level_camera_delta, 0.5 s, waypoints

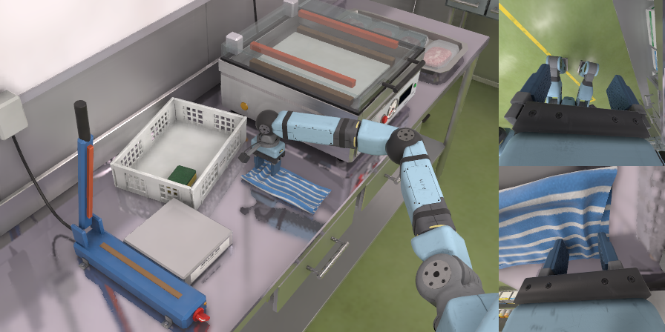R 67 1202 1357, 1 100 -1, -80 1 59, 50. L -30 1040 435, 0 100 0, -15 0 99, 94. Camera 2071, 1 66 75, 100 -1 0

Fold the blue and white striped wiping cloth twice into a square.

R501508499500500500500 L500500500
